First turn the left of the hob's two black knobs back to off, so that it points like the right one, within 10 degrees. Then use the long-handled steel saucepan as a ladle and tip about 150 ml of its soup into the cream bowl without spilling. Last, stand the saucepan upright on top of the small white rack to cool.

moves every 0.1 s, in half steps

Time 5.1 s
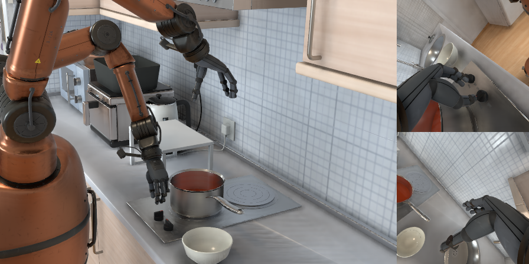C518 R508581562500600500588500548080t513490603i518589604m503590605r489590602e432505504 L470673607501600500452500588027t513480604i520440605m505440605r491466555e428559644

L499512502504500493500t500495499i500503499m500502499r501500500
L500518500504500491500t501487496i499507498m500507498r500500498
L500522500506500487500t499507502i500498501m500499502r500500501
L502522501508500488500
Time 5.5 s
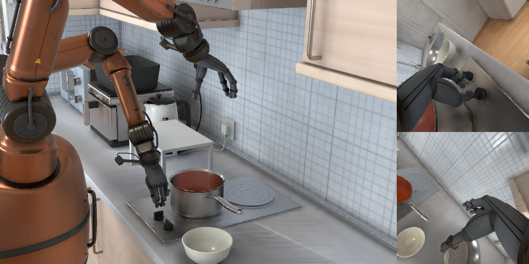C518 R508581562500600500588500548080t513490603i518589604m503590605r489590602e432505504 L470678607508600504452500588017t513474603i519444605m505444605r492466555e424566651

L502524501507500490500t499509502m500497501
L504524501
L503524502501500496500
L502522501
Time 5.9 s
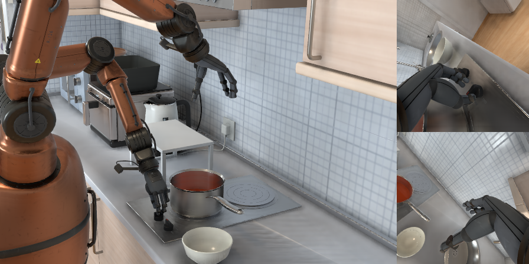C518 R508581562500600500588500548080t513490603i518589604m503590605r489590602e432505504 L471683607512599506452500588025t512480604i520442606m505442605r492466555e420575656

L501514503
L500508500
hold
L500502500
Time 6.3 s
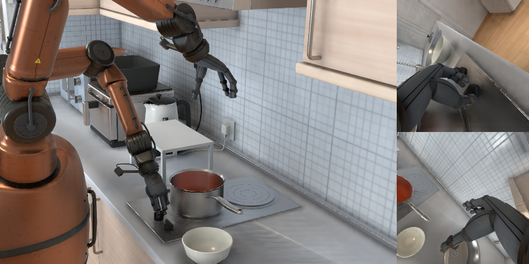C518 R508581562500600500588500548080t513490603i518589604m503590605r489590602e432505504 L471685607513599506452500588025t512480604i520442606m505442605r492466555e420578657

hold
hold
Lt500495500i500506500m500504500
hold
Lt500495500i500506500m500504500
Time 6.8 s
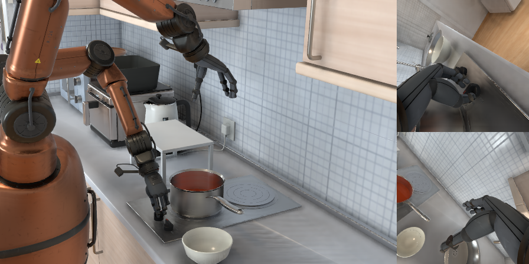C518 R508581562500600500588500548080t513490603i518589604m503590605r489590602e432505504 L471685607513599506452500588018t512476604i520446606m505444605r492466555e420578657

Lt500496500i500506500m500504500
Lt500496500i500506500m500504500
Lt500496500i500506499m500505500
Lt500496500i500507499m500505500
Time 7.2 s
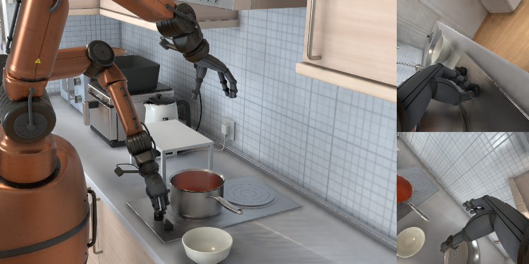C518 R508581562500600500588500548080t513490603i518589604m503590605r489590602e432505504 L471685607513599506452500588008t513472604i520451606m505449605r492466555e420578657

Lt500496500i500501499m500505500
Lt500496500m500505500
Lt500496499i499504499m500502499
Lt501488496i498509498m500505497r500500498
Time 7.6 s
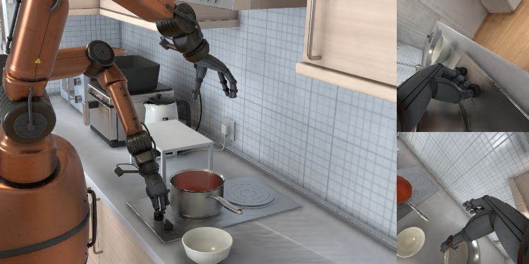C518 R508581562500600500588500548080t513490603i518589604m503590605r489590602e432505504 L471685607513599506452500588005t512470605i520452605m505452606r492466555e420578657

Lt502481492i498512496m499509495
Lt503480491i497512495m499510495r500500497
Lt503480491i497513495m499511495
Li497513495r500500498
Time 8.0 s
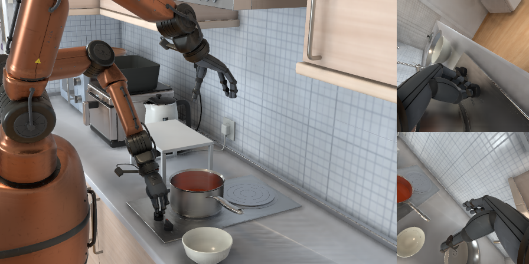C518 R508581562500600500588500548080t513490603i518589604m503590605r489590602e432505504 L471685607513599506452500588002t512468604i519453606m505453605r492466552e420578657

Lr500500498
Lr500500498
hold
L498498499502498501500r500500498
L499498497502496501500
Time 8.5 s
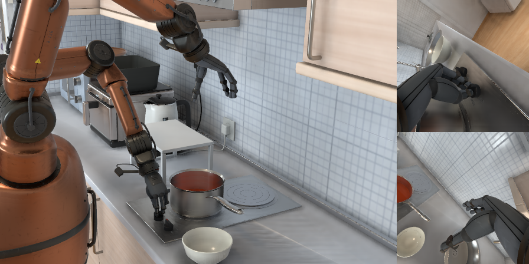C518 R508581562500600500588500548080t513490603i518589604m503590605r489590602e432505504 L471685607512599507452500588002t512468604i520454606m505453605r492466550e420578657

L499500497500492500500
L498500499500486500500t503479491r500499498
L498500499500480500500
L498500499500476500500
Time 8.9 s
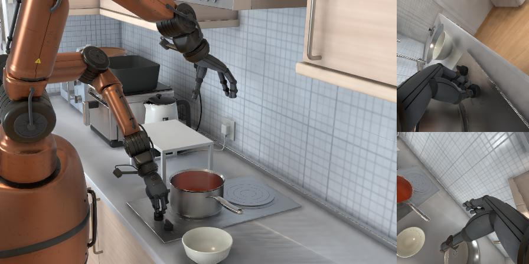C518 R508581562500600500588500548080t513490603i518589604m503590605r489590602e432505504 L471685607511599508443500582002t512469604i520455606m505453605r492465548e413585662

L498500499500472500500
L498500499500468500500
L498500499500464500500
L500500500500462500500
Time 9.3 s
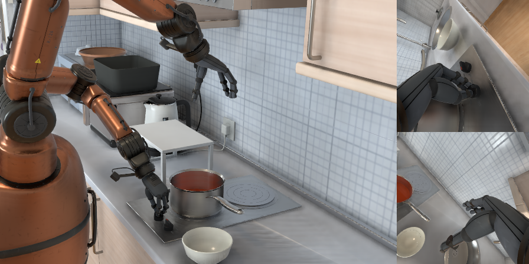C518 R508581562500600500588500548080t513490603i518589604m503590605r489590602e432505504 L471685607509599511426500567002t511469604i520455606m505453605r492465547e402601667

L500500500500462500500
L500500500501462498500
L500500500501462498500
L500500500500462500500
